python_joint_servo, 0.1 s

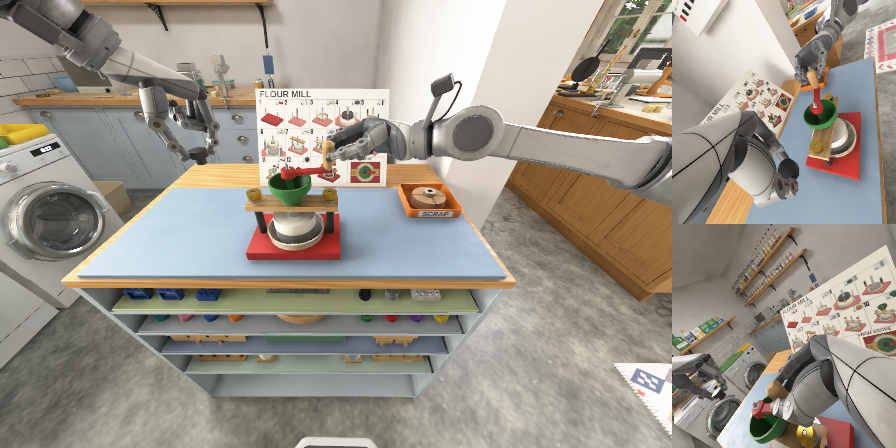R joints 83 68 -69 110 -64 17 -118, 555 17 220, -22 92 -32, 97 24 -1, 16, tips 15 31 134, 25 64 136, 7 64 135, -12 46 60. L joints 136 91 -106 122 122 -57 9, 527 252 233, 0 -1 -100, -71 71 0, 15, tips 15 -27 134, 17 -69 135, 7 -49 68, -11 -46 60. Torso joints 553. Camera 140 2 382, 77 1 -63, 2 -100 0
right.servo_j([1.450, 1.180, -1.204, 1.922, -1.116, 0.294, -2.060])
right.gripper.move(0.016)
right.move_thumb(0.015, 0.031, 0.134)
right.move_index(0.025, 0.064, 0.136)
right.move_middle(0.007, 0.064, 0.135)
right.move_ring(-0.012, 0.046, 0.060)
left.servo_j([2.377, 1.587, -1.849, 2.122, 2.132, -0.996, 0.152])
left.gripper.move(0.015)
left.move_thumb(0.015, -0.027, 0.134)
left.move_index(0.017, -0.069, 0.135)
left.move_middle(0.007, -0.049, 0.068)
left.move_ring(-0.011, -0.046, 0.060)
torso.move(0.553)

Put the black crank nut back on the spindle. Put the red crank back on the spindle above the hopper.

right.servo_j([1.451, 1.181, -1.205, 1.922, -1.117, 0.293, -2.058])
right.gripper.move(0.002)
right.move_thumb(0.016, 0.057, 0.125)
right.move_index(0.023, 0.049, 0.130)
right.move_middle(0.006, 0.055, 0.131)
right.move_ring(-0.011, 0.046, 0.060)
left.servo_j([2.384, 1.588, -1.853, 2.133, 2.110, -0.989, 0.184])
left.gripper.move(0.001)
left.move_thumb(0.013, -0.045, 0.130)
left.move_index(0.019, -0.053, 0.130)
left.move_middle(0.007, -0.048, 0.068)
